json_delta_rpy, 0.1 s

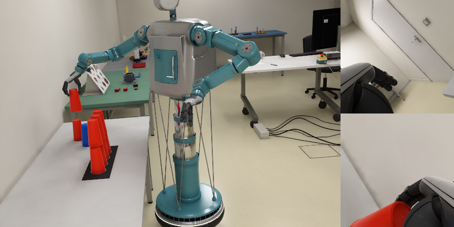R 481 -465 323, 0 0 -100, 92 -38 0, 52, tips 15 11 124, 21 78 125, 4 77 125. L 400 435 293, 45 21 -87, -78 -37 -50, 96, tips 15 12 123, 21 -106 124, 4 -106 125. Base. Camera 1474 1516 826, -64 -71 -30, -72 69 -7

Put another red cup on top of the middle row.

{"right": {"position": {"x": 5.2, "y": 21.0, "z": 9.6}, "rotation": {"roll": 0.0, "pitch": 0.0, "yaw": 1.7}, "grip": 0.39}}
